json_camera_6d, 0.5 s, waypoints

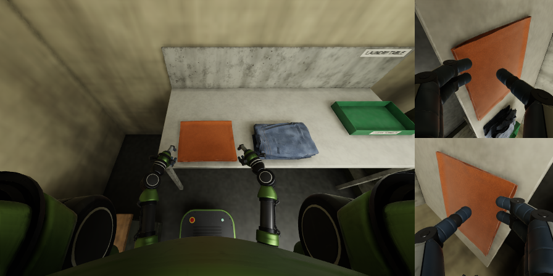R 192 90 810, -21 -10 97, 25 96 15, 34, tips 0 -26 145, 12 25 147, -12 25 146. L -195 96 807, 16 -11 98, 20 -97 -14, 34, tips 0 27 145, 12 -25 147, -12 -25 146. Base. Head 0 57. Camera 862, 0 -54 -84
{"right": {"position": [0.192, 0.090, 0.810], "rotation": [0.944, -0.278, 0.179, 0.252, 0.955, 0.154], "gripper": 0.034, "thumb": [0.000, -0.026, 0.145], "index": [0.012, 0.025, 0.147], "middle": [-0.012, 0.025, 0.146]}, "left": {"position": [-0.195, 0.096, 0.807], "rotation": [-0.967, -0.219, 0.134, 0.199, -0.969, -0.143], "gripper": 0.034, "thumb": [0.000, 0.027, 0.145], "index": [0.012, -0.025, 0.147], "middle": [-0.012, -0.025, 0.146]}, "base": [0.000, 0.000, 0.000], "head": [-0.001, 1.001]}

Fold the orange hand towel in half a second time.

{"right": {"position": [0.145, 0.037, 0.854], "rotation": [0.866, -0.448, 0.222, 0.463, 0.886, -0.018], "gripper": 0.056, "thumb": [0.000, -0.037, 0.145], "index": [0.012, 0.036, 0.147], "middle": [-0.012, 0.036, 0.146]}, "left": {"position": [-0.164, 0.104, 0.811], "rotation": [-0.691, -0.678, 0.251, 0.676, -0.729, -0.107], "gripper": 0.056, "thumb": [0.000, 0.037, 0.145], "index": [0.012, -0.036, 0.147], "middle": [-0.012, -0.036, 0.146]}, "base": [0.000, 0.000, 0.000], "head": [0.002, 1.001]}
